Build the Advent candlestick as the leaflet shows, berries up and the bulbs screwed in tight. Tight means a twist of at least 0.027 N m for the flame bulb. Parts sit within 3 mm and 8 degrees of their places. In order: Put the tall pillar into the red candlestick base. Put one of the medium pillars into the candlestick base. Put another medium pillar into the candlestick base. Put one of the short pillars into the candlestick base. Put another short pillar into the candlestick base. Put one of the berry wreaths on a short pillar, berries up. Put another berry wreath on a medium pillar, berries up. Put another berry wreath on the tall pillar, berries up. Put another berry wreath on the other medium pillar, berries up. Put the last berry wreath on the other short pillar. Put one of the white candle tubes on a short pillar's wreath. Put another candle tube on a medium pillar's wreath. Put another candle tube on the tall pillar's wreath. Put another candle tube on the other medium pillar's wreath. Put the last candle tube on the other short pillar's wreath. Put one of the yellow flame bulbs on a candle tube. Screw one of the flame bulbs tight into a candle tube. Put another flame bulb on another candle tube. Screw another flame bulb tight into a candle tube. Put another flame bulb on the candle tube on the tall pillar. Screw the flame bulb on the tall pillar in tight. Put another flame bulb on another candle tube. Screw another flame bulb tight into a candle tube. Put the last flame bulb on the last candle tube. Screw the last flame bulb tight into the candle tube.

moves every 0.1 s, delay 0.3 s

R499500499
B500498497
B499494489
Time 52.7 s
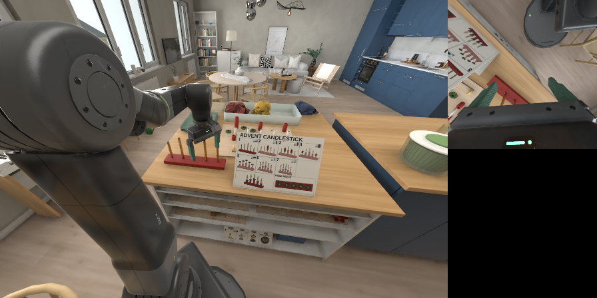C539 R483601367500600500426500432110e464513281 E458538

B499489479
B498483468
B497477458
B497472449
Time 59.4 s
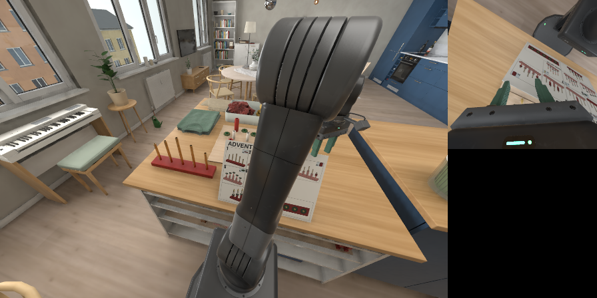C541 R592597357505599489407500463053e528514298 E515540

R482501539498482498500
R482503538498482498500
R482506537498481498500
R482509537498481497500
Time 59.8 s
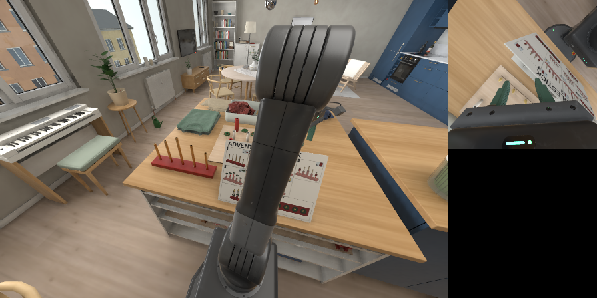C541 R584597374511598487421500439053e528515307 E515540

R482512538498482497500
R483512538499482497500
R483512538499481498500
R484511536499482497500
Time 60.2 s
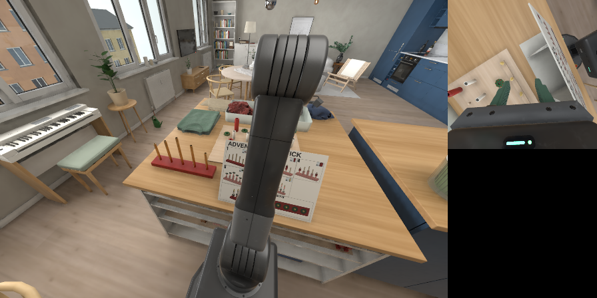C541 R576600390518597487441500419053e527518317 E515540

R485510535499483497500
R486508530500485498500
R487508525500487498500
R490506519500490498500
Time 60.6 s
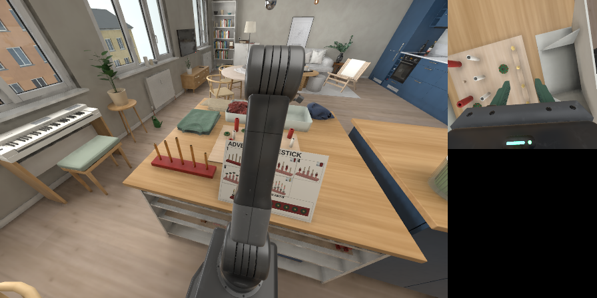C541 R569606407526596490464500407053e525522328 E515540

R492504515500492498500
R495502511501495499500
R497501507501497500500
R499501502500498500500
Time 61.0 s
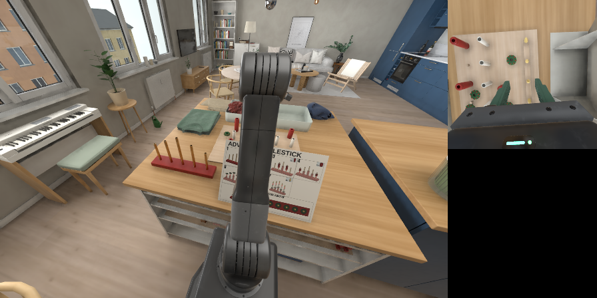C541 R564609417530595494482500402053e523526335 E515540

hold
hold
R500499499
hold
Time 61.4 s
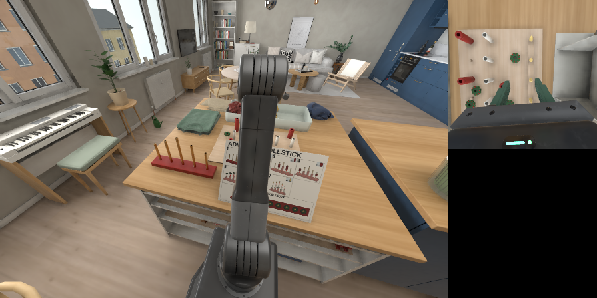C541 R563610420531595496486500401053e522527337 E515540

hold
R500499498
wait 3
R498501503500498500500
R495503508500496499500
R491505516500492498500
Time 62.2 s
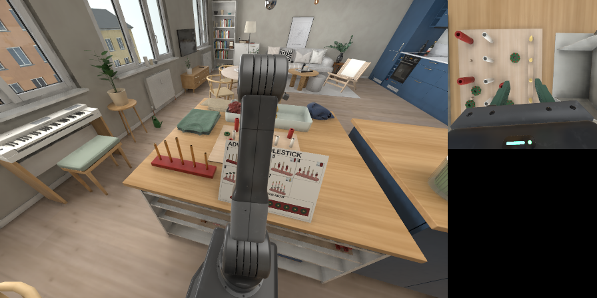C541 R563609420531595496486500401053e522527337 E515540

R489506523500489498500
R486509531500485497500
R483511536500483497500
R482511540501482497500
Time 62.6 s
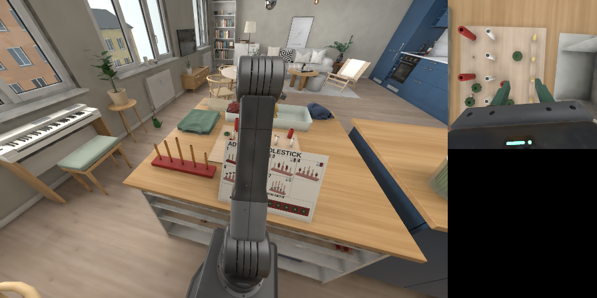C541 R561611424532595498493500400053e521528340 E515540

R483511541502481496500
R483512541502480496500
R481512541502480497500
R481512540502481497500
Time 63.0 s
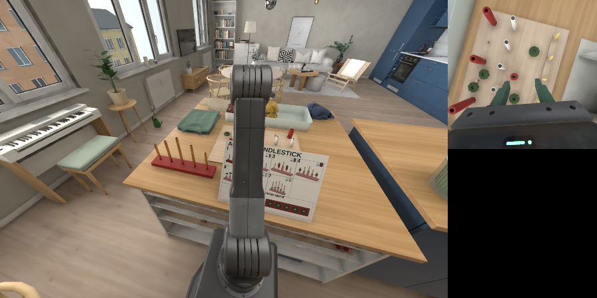C541 R554615439536593506517500401053e517535349 E515540

R481511540502481497500
R482511540502481497500
R482512540503481497500
R482513541503481497500
